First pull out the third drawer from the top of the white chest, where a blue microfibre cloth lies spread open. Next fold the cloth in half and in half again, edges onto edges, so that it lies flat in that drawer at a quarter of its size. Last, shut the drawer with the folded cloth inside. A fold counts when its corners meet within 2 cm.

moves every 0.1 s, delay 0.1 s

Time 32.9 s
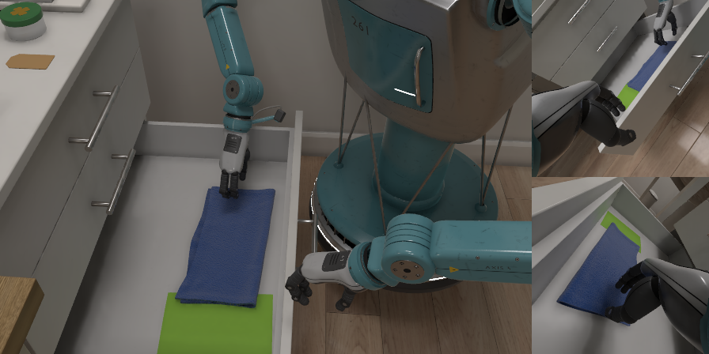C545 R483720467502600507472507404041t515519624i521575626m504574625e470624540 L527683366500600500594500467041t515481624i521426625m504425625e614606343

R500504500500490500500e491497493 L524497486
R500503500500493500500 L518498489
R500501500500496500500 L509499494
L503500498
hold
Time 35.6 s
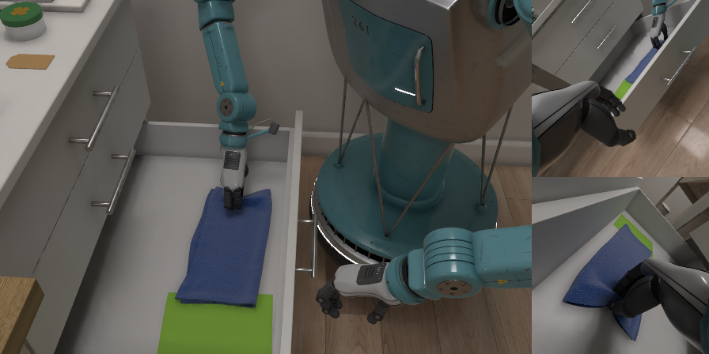C545 R483729463502600506481506402013t515531625i521560625m504559625e470629534 L535682361500600500594500467041t515481624i521426625m504425625e620601343

R500503498t500506499i500496500m500496500
R500503498t500507499i500496500m500496500
R500502498t500501499i500496500m500496500
Rt500502499i500495500m500496500
Ri500495500m500495500
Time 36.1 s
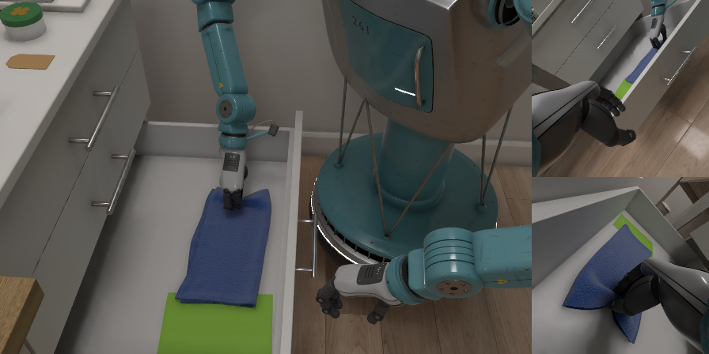C545 R483729461502600506481507402008t515531625i521554625m504554625e470630533 L535682361500600500594500467041t515481624i521426625m504425625e620601343

Ri501495499m500495500
Rt500504499i501494498m500495500
Rt500505499i500498499m500499500
Rt501516496i499492497m500497498
R501502501t502526491i498486494m500494496
R500496498t504533487i498481491m501492495
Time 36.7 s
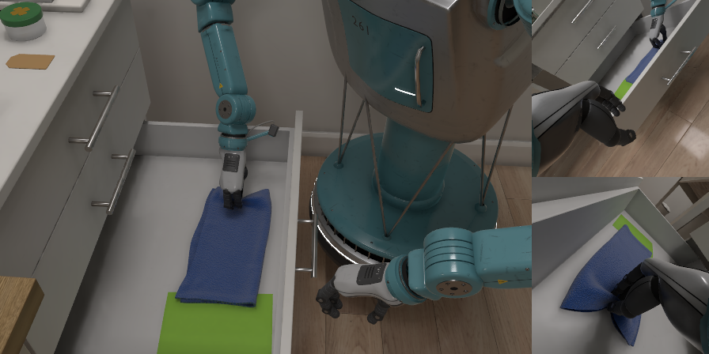C545 R483729461502600506481507402006t515530625i522550625m504550625e470630533 L535682361500600500594500467041t515481624i521426625m504425625e620601343

R500489494
R499480489501499500500
R498474485m500492496
R497472480501500500500t504531488m500491496
R497472475502500500500i499481492
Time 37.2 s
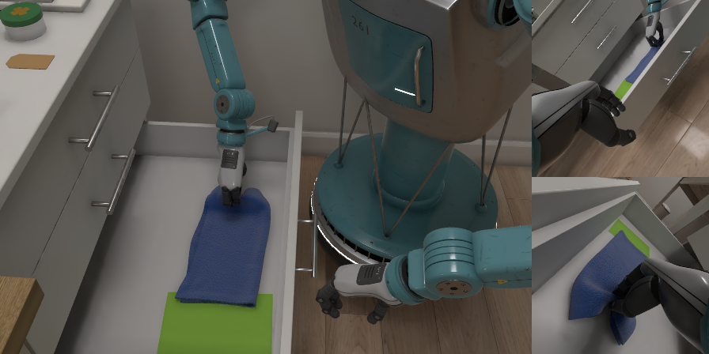C545 R482721457501600507482508402003t514532625i520549625m505550625e466627532 L535682361500600500594500467041t515481624i521426625m504425625e620601343

R497473472503500499500
R497475470503500499500t504532487i499480490m500490495
R496480467503500499500
R495487464503500499500e489503467
R495494461503500499500e492505463
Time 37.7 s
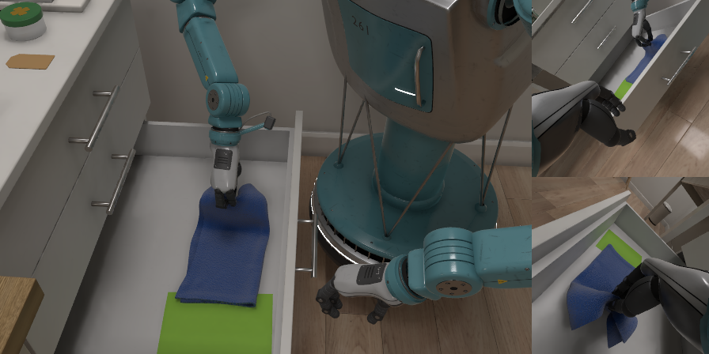C545 R480707440503599512482513402003t514531625i521549625m503549625e459626518 L535682361500600500594500467041t515481624i521426625m504425625e620601343

R495500461503500500500e496507461
R495507462503500500500
R495513463
R495518466501500500500
R496521469501500500500
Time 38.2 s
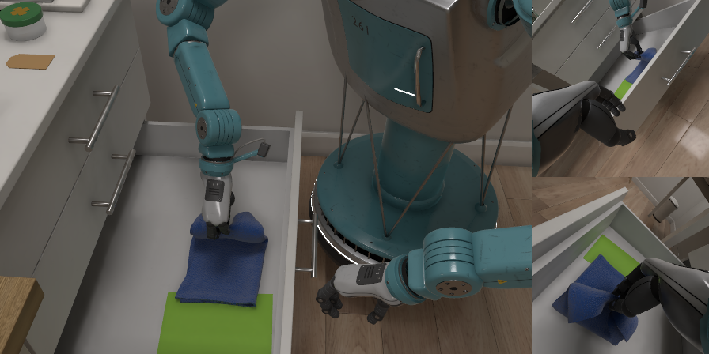C545 R478709422503598517482517403003t514531625i520549625m503549625e459630501 L535682361500600500594500467041t515481624i521426625m504425625e620601343

R497523473
R498524478
R498521485
R499517491
R499510496
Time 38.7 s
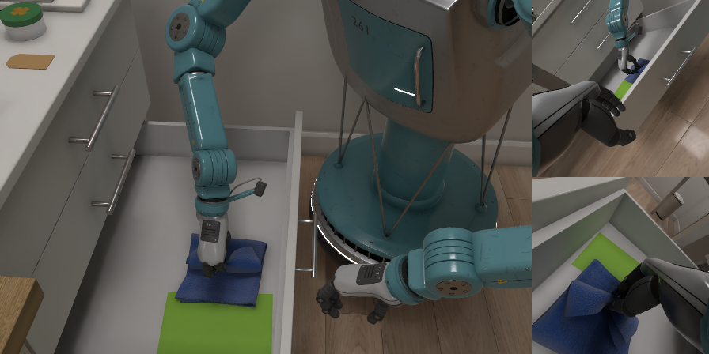C545 R477721409504598518482519403003t514531625i520549625m503549625e466634486 L535682361500600500594500467041t515481624i521426625m504425625e620601343

hold
hold
hold
hold
R500501498
R499502496
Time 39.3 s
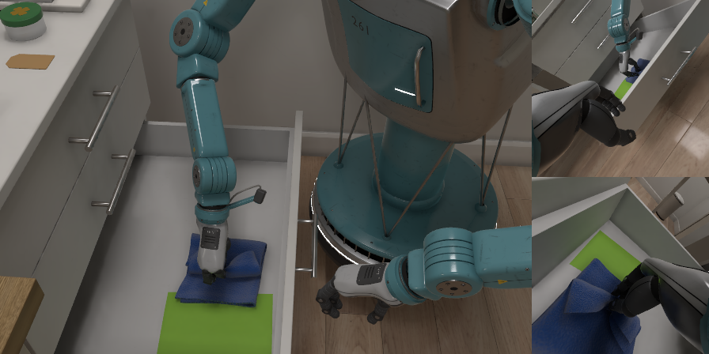C545 R477724408503598518482518403003t514531625i520549625m503549625e467635484 L535682361500600500594500467041t515481624i521426625m504425625e620601343

R499502495
R499502496
R500502498
hold
R500501500
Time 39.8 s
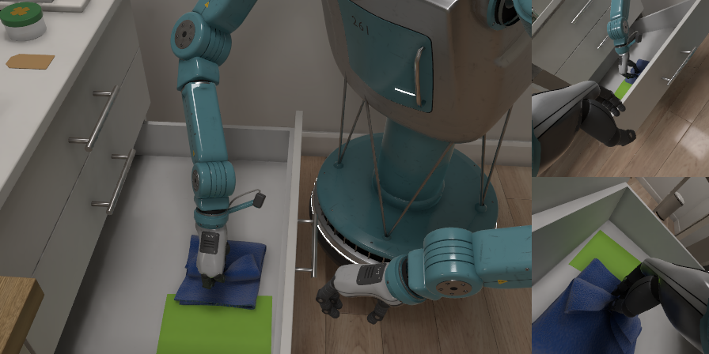C545 R477725406503598518482518403003t514531625i520549625m503549625e468635483 L535682361500600500594500467041t515481624i521426625m504425625e620601343

Rt504532488i498481491
Rt503522493i499491496m501499498
Rt501502498i501510501m501515501
Rt501489500i500522501m501519501
Rt501485499i501522500m501523500
Rt501484500i500518499m500514500
Rt500491499
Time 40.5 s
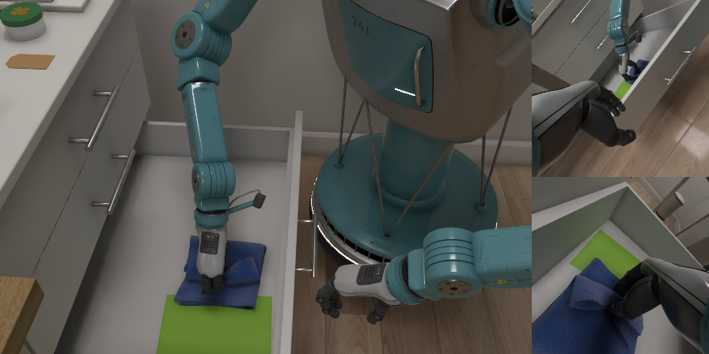C545 R477725406503598518482518403027t515525625i521566626m504567626e468635482 L535682361500600500594500467041t515481624i521426625m504425625e620601343

Rt500499500i500503500
hold
hold
hold
Rt500501500
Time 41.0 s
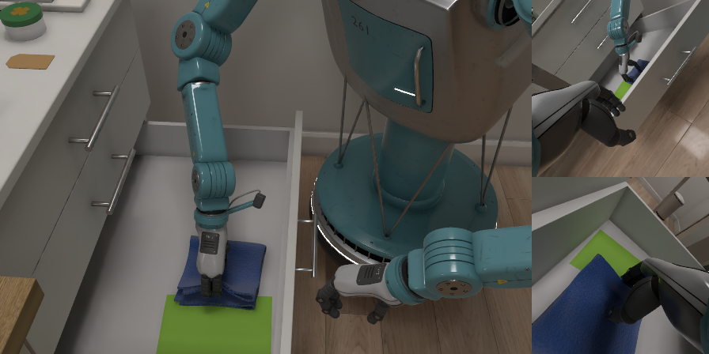C545 R477725406503598518482518403041t515518624i521575626m504574626e468635482 L535682361500600500594500467041t515481624i521426625m504425625e620601343

R500499499
R500496499
R500492498
R499487497
R499482496e490492501
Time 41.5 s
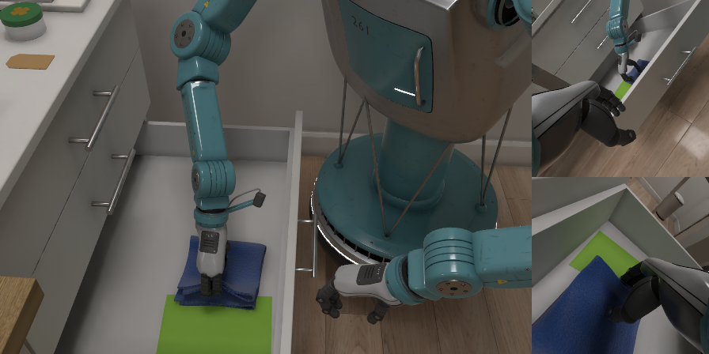C545 R477722406503598518482518403040t515519624i521574626m504574626e467634483 L535682361500600500594500467041t515481624i521426625m504425625e620601343

R499478496e488490501
R501476496
R504472498499500500500
R509469500497500500500
R519468504494501501500
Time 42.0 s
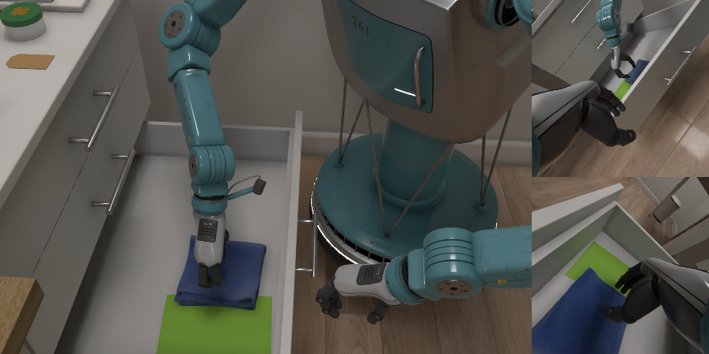C545 R477711404503598517482517403040t515519624i521574626m504574626e462631484 L535682361500600500594500467041t515481624i521426625m504425625e620601343

R526469507493501502500
R528471508492501502500
R526474507493501501500
R522479506494501501500e502503511
R517483506495501501500e502502508
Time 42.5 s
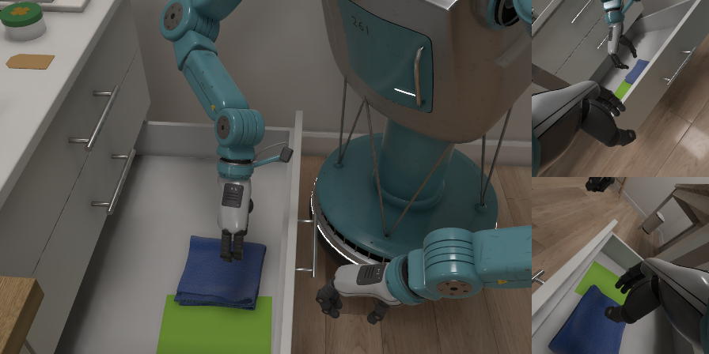C545 R489695407501600504480505402040t515519624i521574626m504574626e462632493 L535682361500600500594500467041t515481624i521426625m504425625e620601343

R511490503e501501504
hold
R501500500500500500500
hold
hold
R494507498500499500500t500495500i500505500m500505500
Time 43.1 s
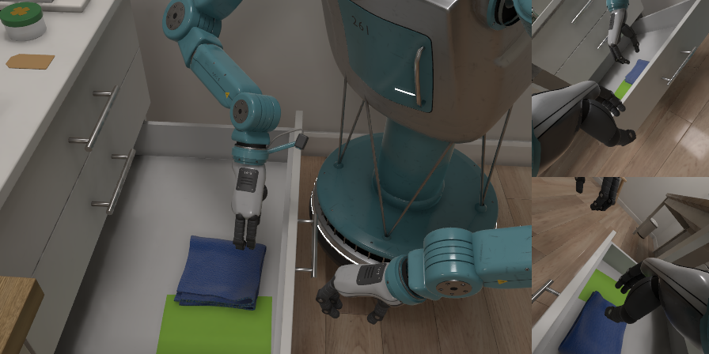C545 R494690408500600500479500402040t515519624i521574626m504574626e462633495 L535682361500600500594500467041t515481624i521426625m504425625e620601343

R487513497499498500500t500489500i500511500m500511500
R481518496499498500500
R478522495499497500500
R474526494499497500500
R471529494499496500500
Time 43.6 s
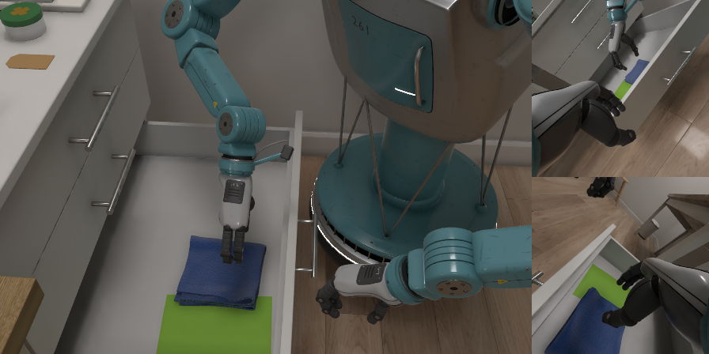C545 R487698406500600499482499402060t515509624i521585626m504584626e462632496 L535682361500600500594500467041t515481624i521426625m504425625e620601343

R472531494499496501500
R476531495
R483529496499499500500
R488526497e505503488
R493522499
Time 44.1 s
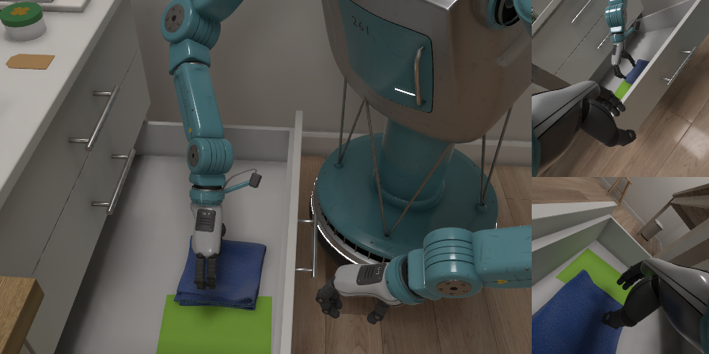C545 R473715403500600497487497401062t515508624i521585626m504585626e463633490 L535682361500600500594500467041t515481624i521426625m504425625e620601343

R494516499
R498509500
R499503500
hold
hold
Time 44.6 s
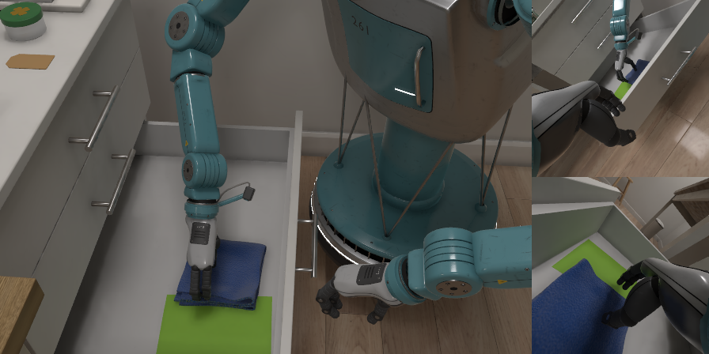C545 R471721403500600497487497401062t515508624i521585626m504585626e464634488 L535682361500600500594500467041t515481624i521426625m504425625e620601343

hold
R501506499
R501511498
R501511498
R500509499
R500507499
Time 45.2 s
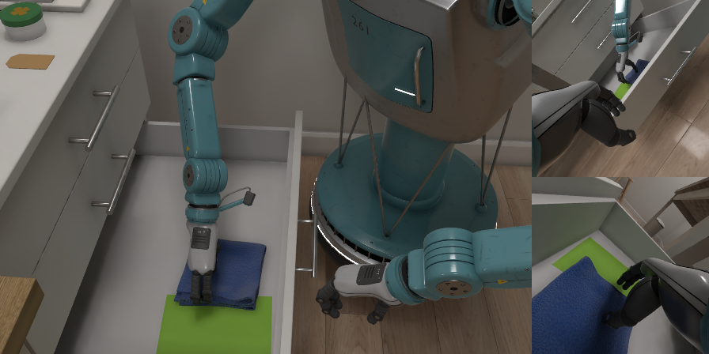C545 R472724402500600497487497401062t515508624i521585626m504585626e467635486 L535682361500600500594500467041t515481624i521426625m504425625e620601343

R499505500
hold
R500501500t500505500i500499500m500497500
R501501501t500507500i500497500m500495500
R501500502m500495500
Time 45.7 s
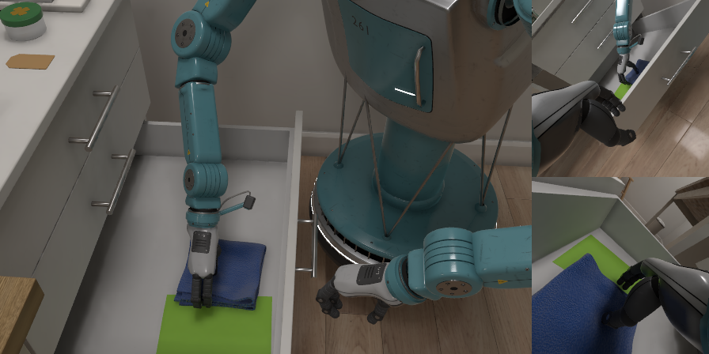C545 R472726402500600497487497401061t515509624i521585626m504585626e468636485 L535682361500600500594500467041t515481624i521426625m504425625e620601343

R500500503t500505500i500496500m500495500
R500500504t500504500i500496500m500495500
R501500504t500504500i500496500m500494500
R500501504t500504500i500495500m500494500
R500501503t500504500i500495500m500494500
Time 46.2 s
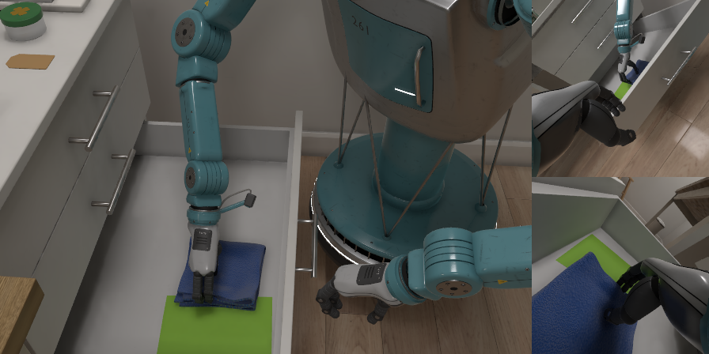C545 R472726404500600497487497401046t515517624i521579626m504576626e468636487 L535682361500600500594500467041t515481624i521426625m504425625e620601343

R501500503i500494500m500494500
R501500503t499503500i500494500m500494500
R500501503t500504500i500493500m500494500
R500501503t500504500i500493500m500494500
R500500504t500504500i500493500m500494500
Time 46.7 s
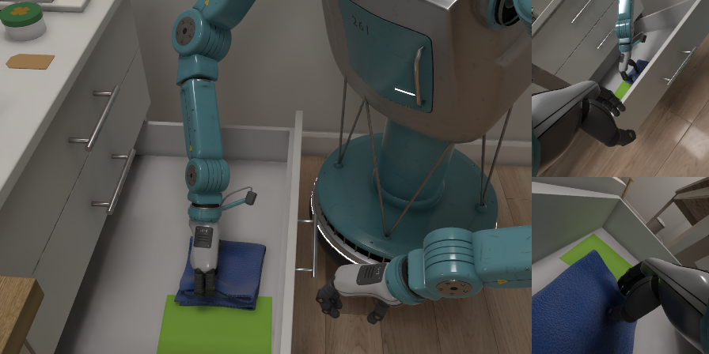C545 R472726405500600497487497401032t515522624i521570626m504567626e468636489 L535682361500600500594500467041t515481624i521426625m504425625e620601343

R500500504t500504500i500493499m500494499
R500500504t500504500i500493499m500494499
R501500503t500504500i500494500m500494500
R501501503t499504500m500495500
R501501503t499504500i500495500m500495500
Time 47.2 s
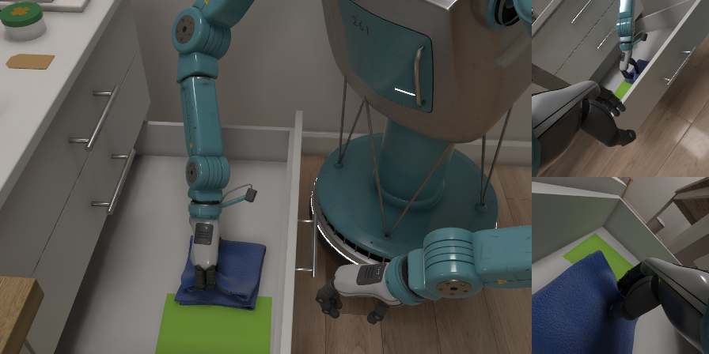C545 R472726407500600497487497401018t516527624i521561625m504559625e467636490 L535682361500600500594500467041t515481624i521426625m504425625e620601343

R501500504t500505500i500494500m500494500
R500500504t500505500i500494500
R500501503t500505500i500494500m500494500
R500501502t500506500i500492499m500493499
Rt500508499i500492498m500493499
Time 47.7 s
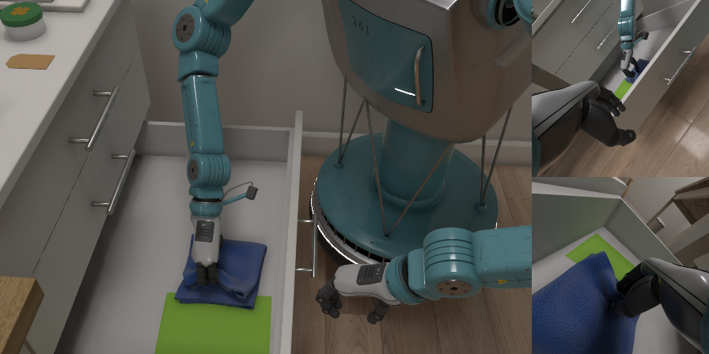C545 R473726408500600497487497401008t515531625i521556626m504553626e467637492 L535682361500600500594500467041t515481624i521426625m504425625e620601343

Rt501508498i499493498m500496498
Rt502520494i498487495m501492496
Rt503530489i497481492m501489494
Rt504533486i498479490m501488493
R500500500
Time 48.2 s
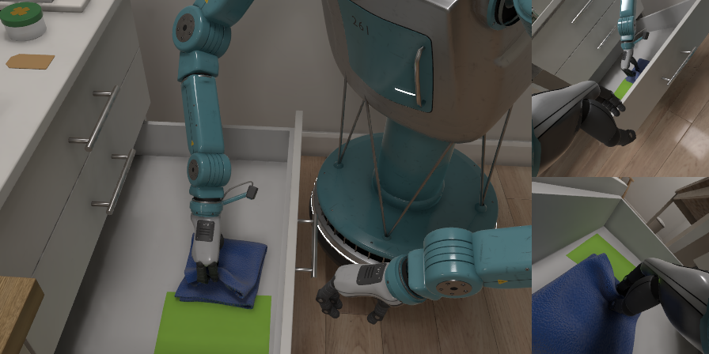C545 R473726409500600497487497401003t515532625i523551626m503549626e467637492 L535682361500600500594500467041t515481624i521426625m504425625e620601343

Rt503533486i496480490m502488494
Rm503489495
hold
hold
hold
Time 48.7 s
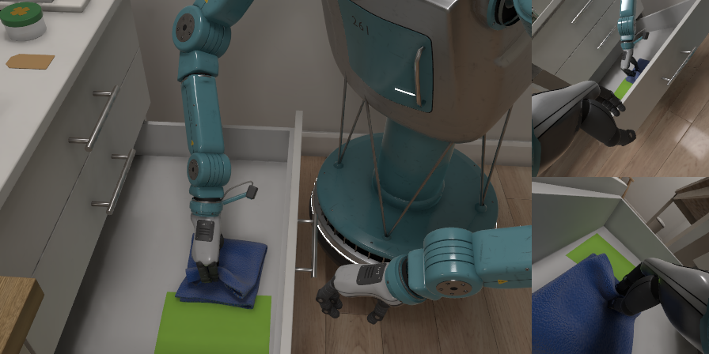C545 R472726409500600497487497401003t517533625i522551626m508549627e467637492 L535682361500600500594500467041t515481624i521426625m504425625e620601343

R500497500
R500494500
R500491499
R500491498m497488493
R499493497
R499496495
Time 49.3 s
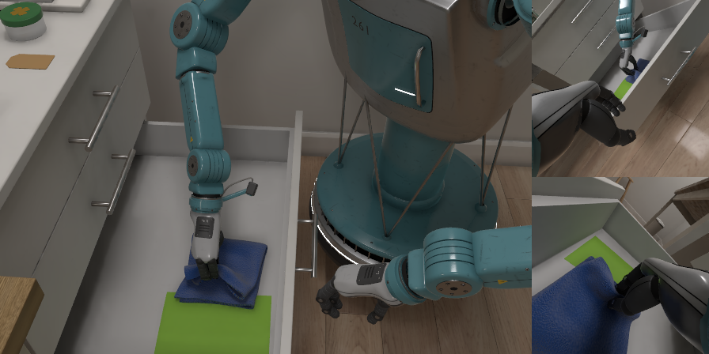C545 R473723409500600497487497401003t517533625i522551626m507549627e466636494 L535682361500600500594500467041t515481624i521426625m504425625e620601343

R500498495
R500500496
R499501497
hold
hold
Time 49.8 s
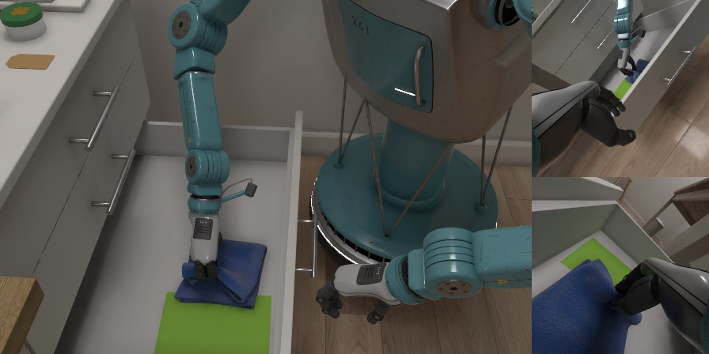C545 R472722406500600497487497401002t516533625i522551626m504549626e465635492 L535682361500600500594500467041t515481624i521426625m504425625e620601343

hold
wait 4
R500503500
R500507500
R500507500
R500505500t503532487i497480491m501489494
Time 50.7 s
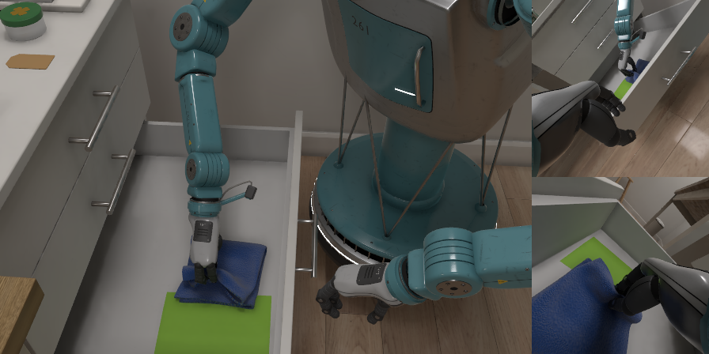C545 R472724406500600497487497401002t516533625i522551626m504549626e466636491 L535682361500600500594500467041t515481624i521426625m504425625e620601343

R500503499t502522492i498490496m501498497
R500501498t500501498i499509500m499511500
R500500497t498487499i500518500m497523499
R500500497t499484499i499521499m498523499
R499500496t499482500i499519498m499517499
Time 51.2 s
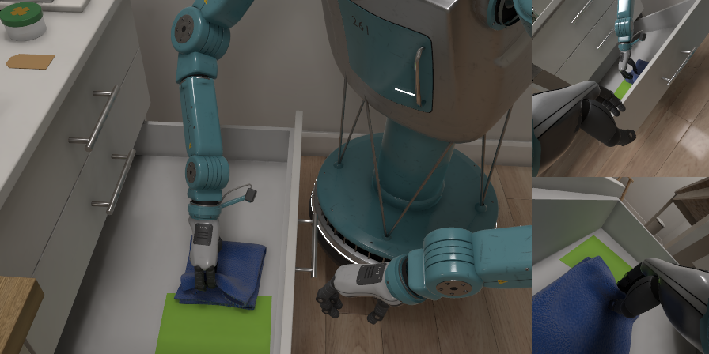C545 R472725405500600497487497401019t515528624i521562626m504563626e467636490 L535682361500600500594500467041t515481624i521426625m504425625e620601343

R499500497t500492500i500511499m500508500
R499500497t500498500i500504500
R499500497
R499499496
R500499497t500501500
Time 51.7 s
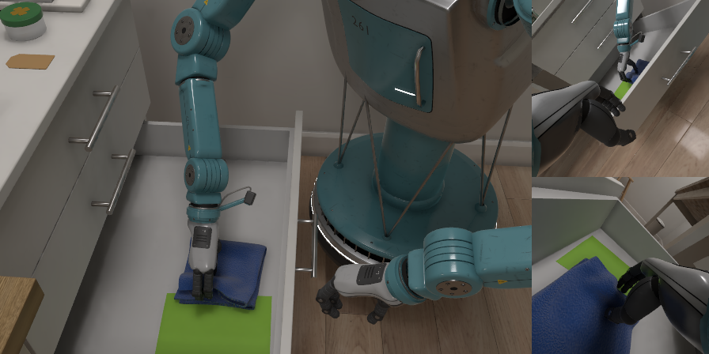C545 R472725404500600497487497401043t515517624i521576625m504576625e467636488 L535682361500600500594500467041t515481624i521426625m504425625e620601343

R500498497
R500497497
R500494496
R500491497
R499486497
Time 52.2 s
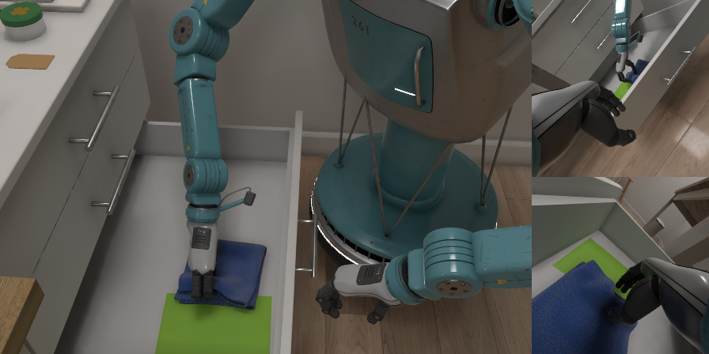C545 R472723402500600497487497401043t515518624i521576625m504576625e467635487 L535682361500600500594500467041t515481624i521426625m504425625e620601343

R499482497e489490501
R499478498e487489503
R501475500
R507471502
R515468504501501500500
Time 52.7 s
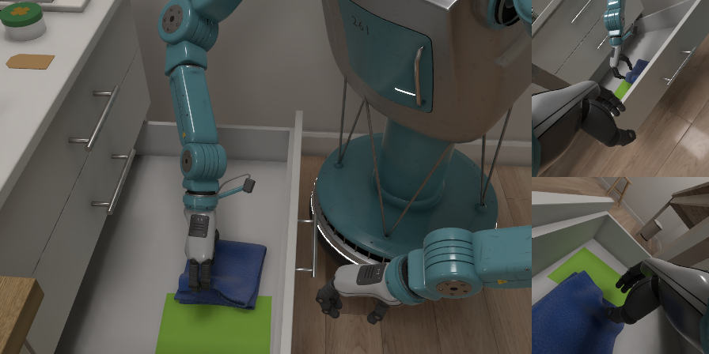C545 R473710401500600497487497401043t515518624i521576625m504576625e460630490 L535682361500600500594500467041t515481624i521426625m504425625e620601343

R525468508502503500500
R533471510502504499500
R534474510501504499500
R531476509501503500500e503503504
R527480508501503500500e502502500
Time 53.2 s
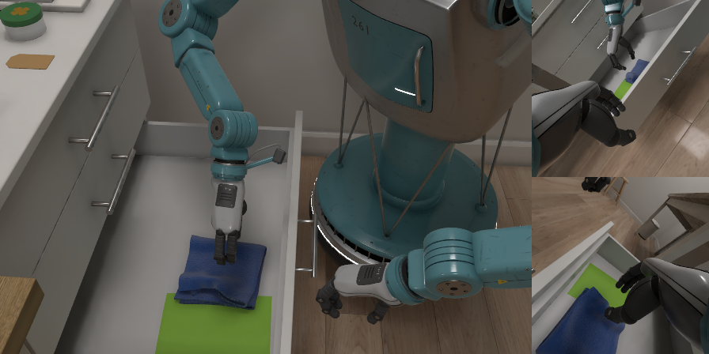C545 R488695406500600499481499402043t515518624i521576625m504576625e461631495 L535682361500600500594500467041t515481624i521426625m504425625e620601343

R522484506
R513491504501501500500
hold
hold
hold
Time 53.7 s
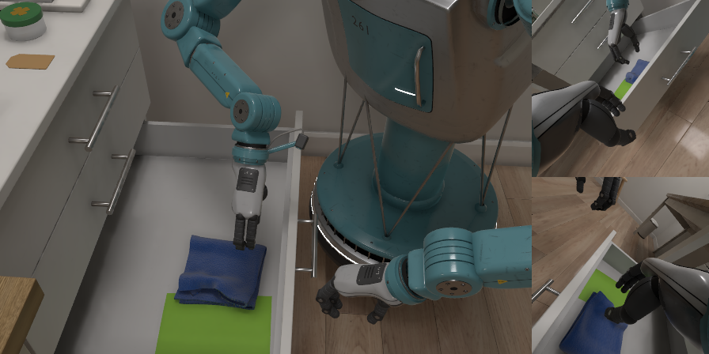C545 R494690408500600500479500402043t515518624i521576625m504576625e462632495 L535682361500600500594500467041t515481624i521426625m504425625e620601343

R493506499t500494500i500506500m500506500
R486513499500499499500t500491500i500509500m500509500
R480520498500498499500
R476524498500497500500
R472528497500497500500m500502500
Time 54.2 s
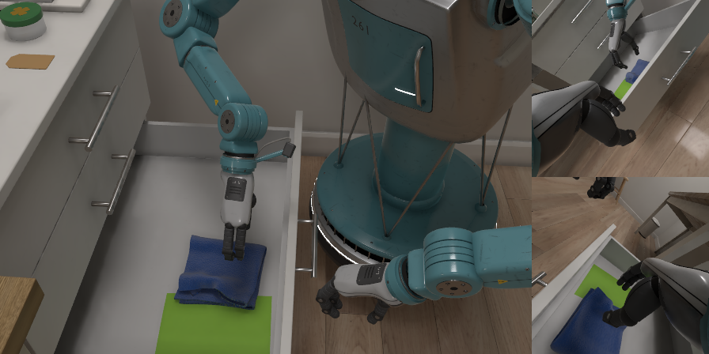C545 R488697407500600500481500402059t515510624i521584625m504584625e461631496 L535682361500600500594500467041t515481624i521426625m504425625e620601343

R469531497500497500500
R473534498
R478535499499498500500
R486533499e506505490
R492529499e508506489
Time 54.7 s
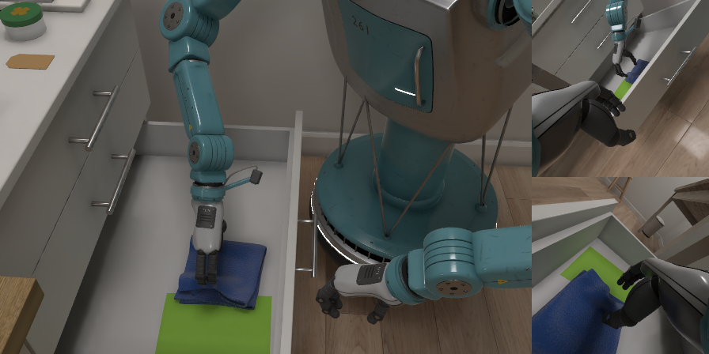C545 R474714406501600500486500401061t515509624i521585625m504585625e461632493 L535682361500600500594500467041t515481624i521426625m504425625e620601343

R496523500
R498517501
R499509500
hold
hold
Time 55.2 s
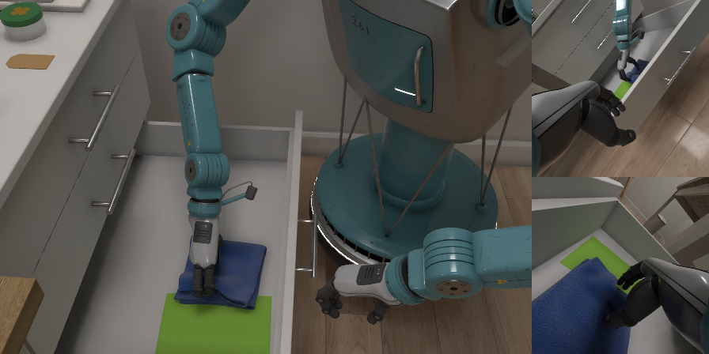C545 R472723406501600500486500401061t515509624i521584625m504585625e465634489 L535682361500600500594500467041t515481624i521426625m504425625e620601343

R500500500t500504500i500497500m500497500
Rt500506500i500495500m500495500
Rm500495500
Rt500505500i500495500m500495500
Rt500504500i500495500m500495500
Rt500504500i500495500m500495500
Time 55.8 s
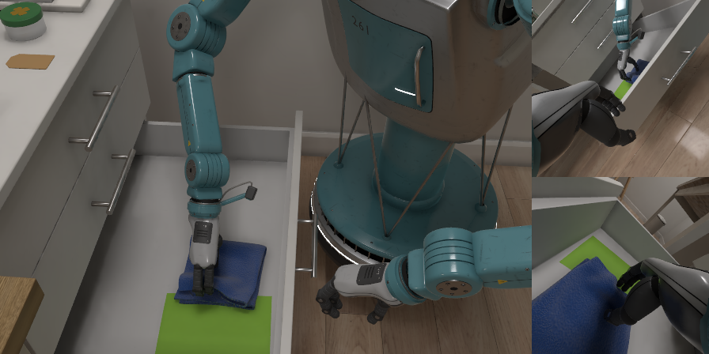C545 R472723406500600500486500401047t515516624i521578625m504578626e465634489 L535682361500600500594500467041t515481624i521426625m504425625e620601343

Rt500504500i500495500m500495500
Ri500495500m500495500
Rt500504500i500495500m500495500
Ri500495500m500495500
Rt500504500i500495500m500495500
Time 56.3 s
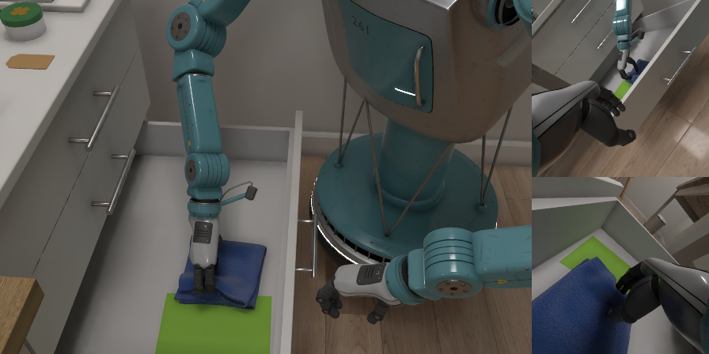C545 R472723406500600500486500401036t515520624i521571625m504571625e465634489 L535682361500600500594500467041t515481624i521426625m504425625e620601343

Rt500504500i500495500m500495500
Rt500504500i500495500m500495500
Rt500504500i500495500m500495500
Rt500504500i500495500m500494500
Rt500504500i500495500m500494500
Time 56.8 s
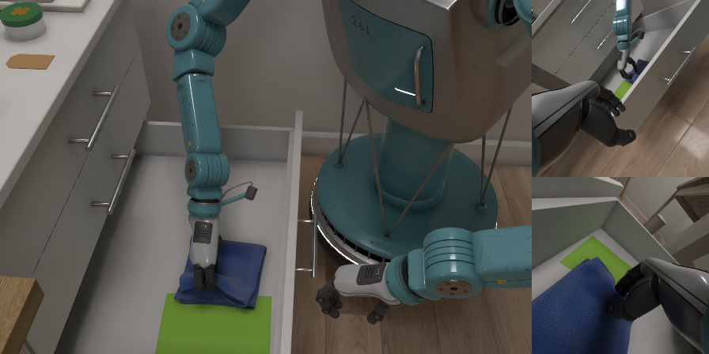C545 R472723406500600500486500401023t515526624i521564625m504564626e465634489 L535682361500600500594500467041t515481624i521426625m504425625e620601343

Rt500504500i500495500m500494500
Rt500505500i500495500m500494500
Rt500505500i500494500m500494500
Rt500505500i500494500m500494500
Rt500505500i500494500m500494500
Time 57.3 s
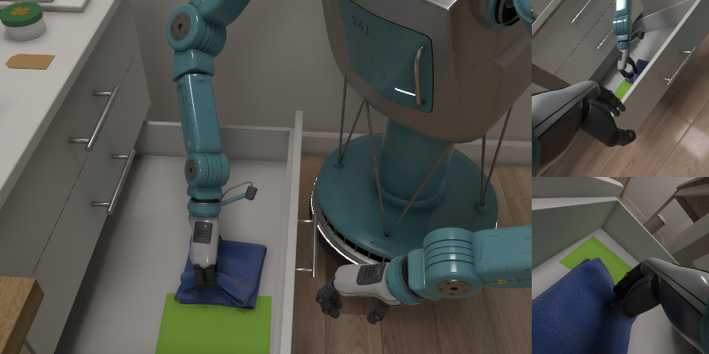C545 R472723406500600500486500401008t516532625i521556626m504555626e465634489 L535682361500600500594500467041t515481624i521426625m504425625e620601343

Rt500506500i500493499m500494499
Rt500507500i500493499m500493499
Rt500508499i500493498
Rt500511497i500493498m500495498
Rt501522492i499486494m501491495
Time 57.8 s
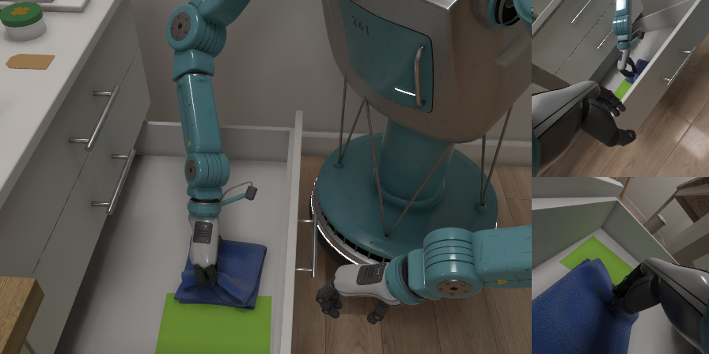C545 R472723406500600500486500401002t516533626i522550626m504550627e465634489 L535682361500600500594500467041t515481624i521426625m504425625e620601343

Rt503532487i498481491m501488493
Rt503534486i497480490m501488493
hold
hold
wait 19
R501496502498500500500
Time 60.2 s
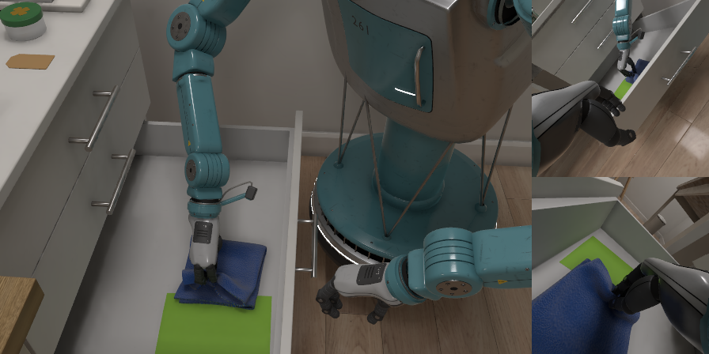C545 R472723406500600500486500401001t515534625i521551626m503549626e465634489 L535682361500600500594500467041t515481624i521426625m504425625e620601343

R501491504496500501500
R500488505496500501500
R501487505496501501500
R501487507495500501500
R501488508495500501500
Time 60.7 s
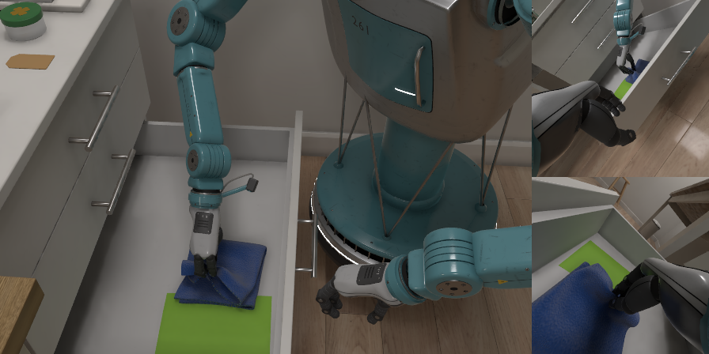C545 R473718407499600494485494401001t515534625i521551626m503549626e465635495 L535682361500600500594500467041t515481624i521426625m504425625e620601343

R500489506495500500500
R501492505496500500500
R501496503497500500500
hold
hold
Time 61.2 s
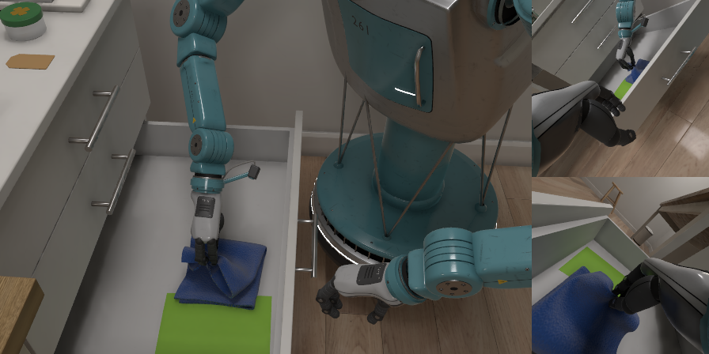C545 R473714410499599486486486402001t515535625i521551626m503549626e465635504 L535682361500600500594500467041t515481624i521426625m504425625e620601343

hold
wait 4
R499501497
R498503494
R498504493
R498504495
